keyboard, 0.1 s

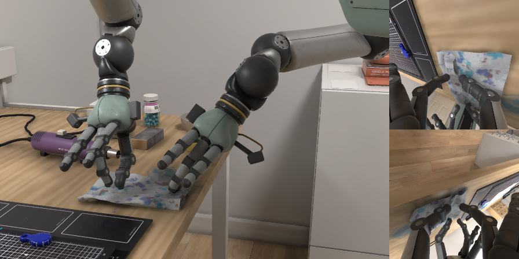R -32 338 749, -60 72 -34, -6 -47 -88, 15, tips 0 -15 145, 23 103 129, 0 18 146, -23 103 129. L -144 334 765, 4 85 -53, 42 46 78, 16, tips 0 18 145, 23 -102 129, 0 -16 146, -23 -103 129. Camera 366, 0 31 95, 100 1 0

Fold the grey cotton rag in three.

R> w1 i1 L> w2 i1 x1
